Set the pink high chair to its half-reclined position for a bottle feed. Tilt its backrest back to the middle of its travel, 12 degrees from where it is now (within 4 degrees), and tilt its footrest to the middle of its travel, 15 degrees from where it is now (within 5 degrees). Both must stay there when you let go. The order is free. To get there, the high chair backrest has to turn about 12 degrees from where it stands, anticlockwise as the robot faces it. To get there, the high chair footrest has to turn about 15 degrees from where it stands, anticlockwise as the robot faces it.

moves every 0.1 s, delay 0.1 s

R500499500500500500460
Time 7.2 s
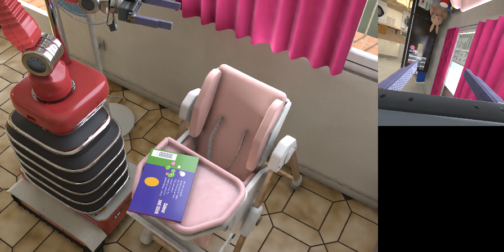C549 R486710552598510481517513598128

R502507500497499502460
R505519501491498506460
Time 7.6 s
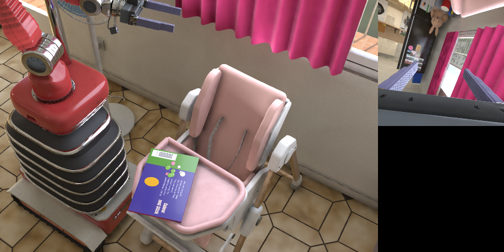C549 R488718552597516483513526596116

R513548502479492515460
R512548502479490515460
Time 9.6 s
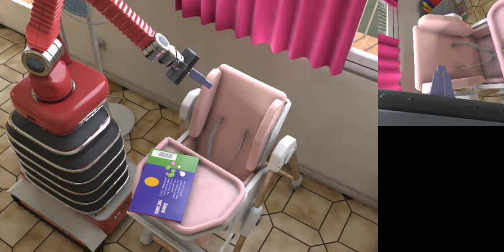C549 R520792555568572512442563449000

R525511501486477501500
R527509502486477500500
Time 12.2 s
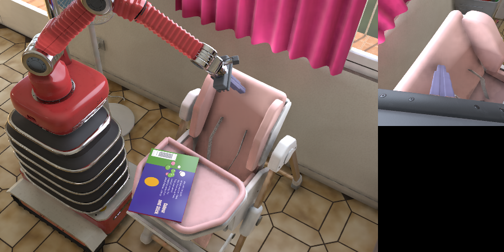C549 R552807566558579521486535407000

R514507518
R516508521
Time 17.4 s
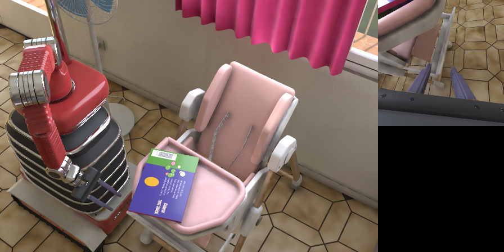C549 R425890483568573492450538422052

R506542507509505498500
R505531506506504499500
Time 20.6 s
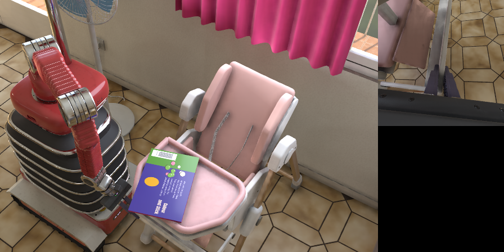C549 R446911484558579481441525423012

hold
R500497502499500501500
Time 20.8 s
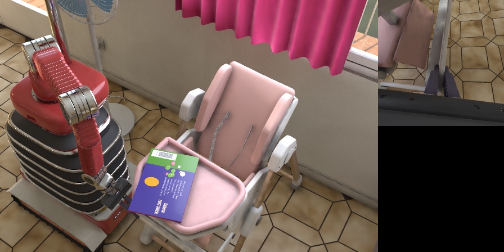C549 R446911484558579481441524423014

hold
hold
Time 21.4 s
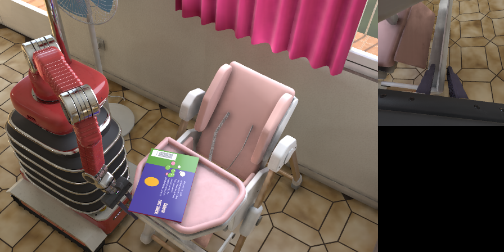C549 R446911485557579480441523423032

R492488502500500500540
R483476505500500500540
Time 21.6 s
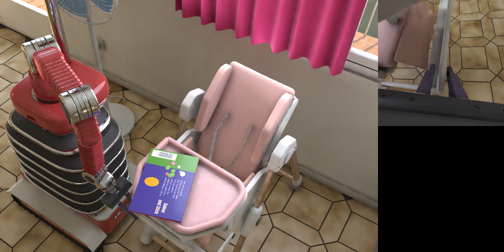C549 R445909485557580480441523423032

R476466508500499500540
R470462510500499500540
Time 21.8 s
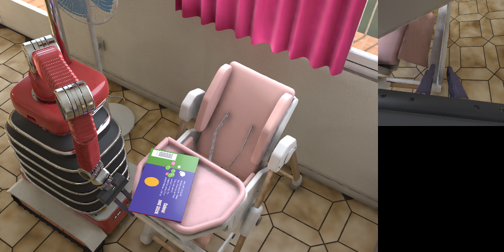C549 R440902486557580480441523422032

R465461510500500500540
R462464510500500500540
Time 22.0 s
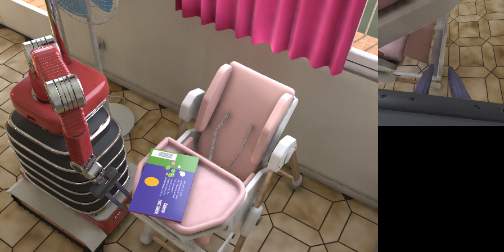C549 R432894489557580480441523422047

R461470510501500500540
R462475509501500500540
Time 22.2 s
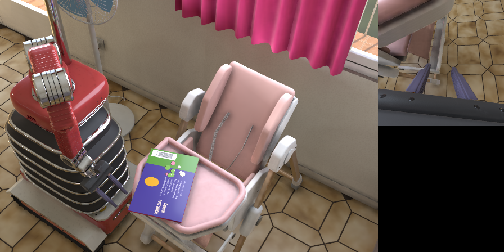C549 R424887491557580480441523422065

R469483507500500500540
R479490504500500500540
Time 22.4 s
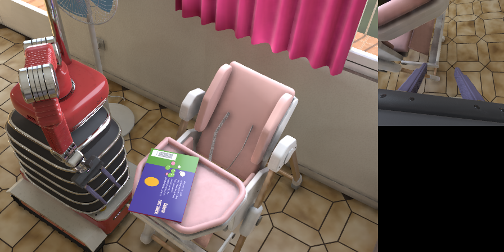C549 R417883492557580480441523422083

R490495502500500500540
R497497500500500500536
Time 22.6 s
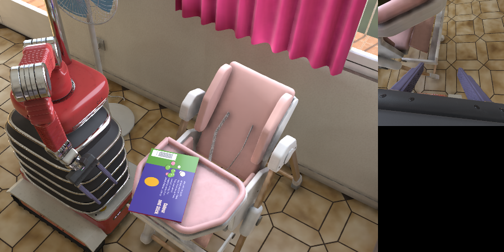C549 R414882493557580480441523422101

hold
R500499500
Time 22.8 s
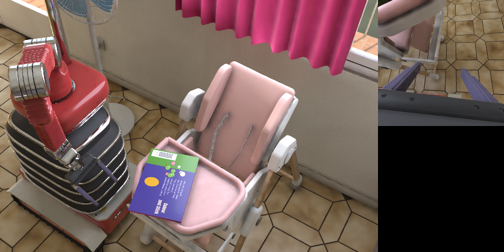C549 R414882493557580480441523422119

hold
hold
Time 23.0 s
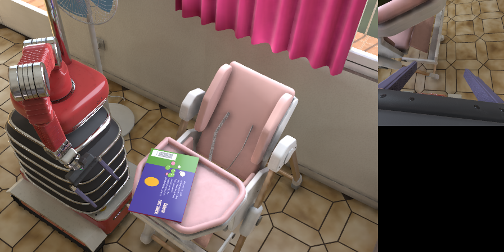C549 R414882493557580480441523422128

hold
hold
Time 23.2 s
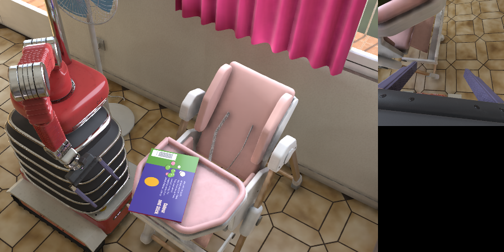C549 R414882493557580480441523422128

hold
hold
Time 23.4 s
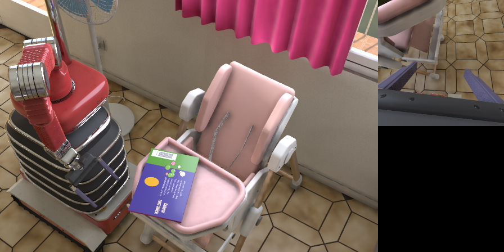C549 R414882493557580480441523422128

hold
hold
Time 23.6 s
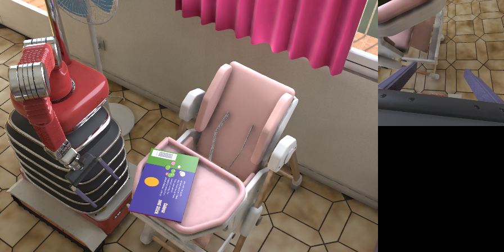C549 R414882493557580480441523422128

hold
hold
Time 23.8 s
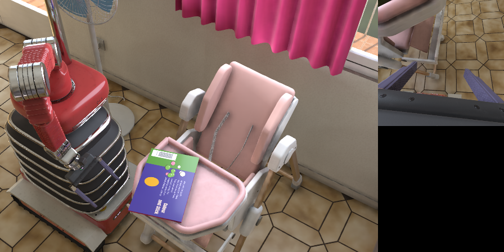C549 R414882493557580480441523422128

done
